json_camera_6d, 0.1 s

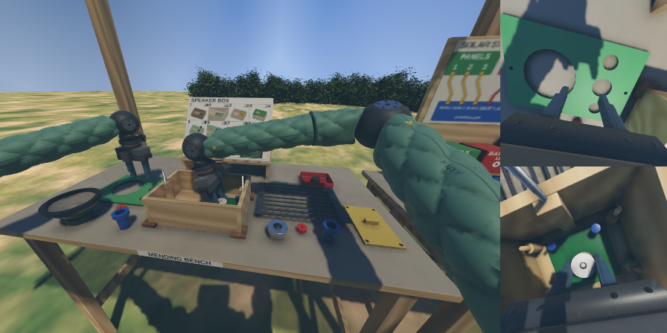R -101 127 583, 30 90 33, -29 41 -87, 39. L -446 35 681, -1 91 42, 99 7 -13, 56. Camera 396, 0 -91 -42
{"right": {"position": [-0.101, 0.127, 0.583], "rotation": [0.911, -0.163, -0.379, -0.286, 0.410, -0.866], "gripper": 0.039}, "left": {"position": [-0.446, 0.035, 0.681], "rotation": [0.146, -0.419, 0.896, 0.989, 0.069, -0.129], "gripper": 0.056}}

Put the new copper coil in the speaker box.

{"right": {"position": [-0.101, 0.129, 0.584], "rotation": [0.911, -0.162, -0.378, -0.286, 0.410, -0.866], "gripper": 0.056}, "left": {"position": [-0.446, 0.035, 0.681], "rotation": [0.146, -0.419, 0.896, 0.989, 0.069, -0.129], "gripper": 0.056}}
